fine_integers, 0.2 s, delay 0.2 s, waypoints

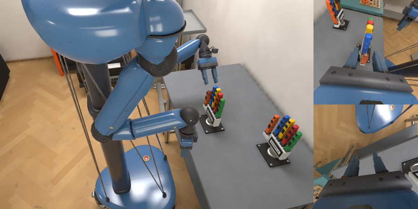R 200 -231 927, 0 0 -100, 26 97 0, 42. L 435 80 1023, 0 -82 -57, -100 0 0, 42. Base. Camera -39 -733 1770, 15 68 -72, 98 -21 1
19974,-23060,92650,4058,31131,-49,4207,43499,8001,102273,16472,-16407,8569,4247,0,0,0

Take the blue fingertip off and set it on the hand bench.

19950,-23116,92640,4058,31130,-43,4207,43408,3012,103253,16461,-16390,8593,4247,40,-29,4
